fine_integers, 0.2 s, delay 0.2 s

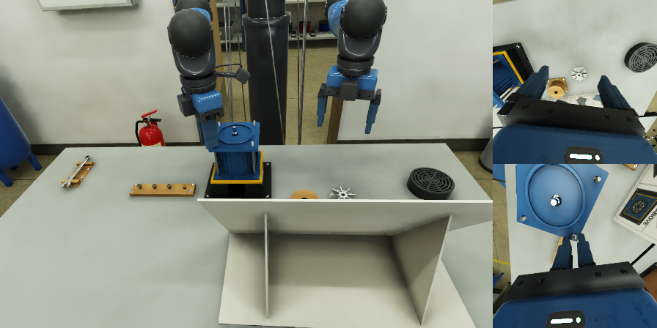R 516 -132 170, 0 0 -100, 86 51 0, 15. L 460 171 169, 0 0 -100, 34 94 0, 94. Camera 1042 -4 525, -78 -7 -63, -5 100 -6
51564,-13238,17016,-15482,-27319,-14,1526,45964,17102,16903,-5383,-30947,15,9400

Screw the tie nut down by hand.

51800,-13038,17042,-9542,-29917,-16,1526,45959,17098,16907,-5383,-30947,15,9400
